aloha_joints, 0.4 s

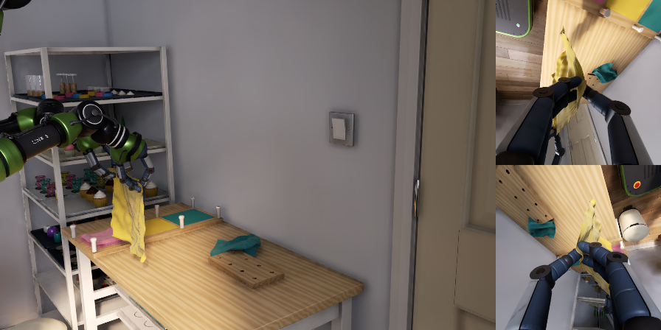R joints -19 -31 136 -24 -53 -123, 390 -130 1069, 35 29 -89, -88 43 -20, 0, tips 0 -3 145, 12 7 148, -12 11 146. L joints -31 -28 132 -30 -52 -120, 392 73 1061, 35 -29 -89, 92 27 27, 0, tips 0 8 146, 12 -3 148, -12 -5 147. Torso joints 802. Base. Camera -134 -1303 1383, 59 78 -21, 80 -60 -3
[-0.541, -0.493, 2.307, -0.531, -0.904, -2.099, 0.00, 0.000, 0.008, 0.146, 0.012, -0.003, 0.148, -0.012, -0.005, 0.147, -0.324, -0.543, 2.369, -0.413, -0.921, -2.153, 0.00, 0.000, -0.003, 0.145, 0.012, 0.007, 0.148, -0.012, 0.011, 0.146, 0.802, 0.000, 0.000, 0.000]

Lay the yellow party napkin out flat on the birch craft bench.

[-0.683, -0.622, 2.304, -0.708, -0.877, -1.855, 0.00, 0.000, -0.003, 0.141, 0.012, 0.008, 0.143, -0.012, 0.004, 0.143, -0.457, -0.687, 2.382, -0.579, -0.868, -1.926, 0.00, 0.000, 0.003, 0.143, 0.012, -0.001, 0.145, -0.012, 0.007, 0.145, 0.802, 0.000, 0.000, 0.000]
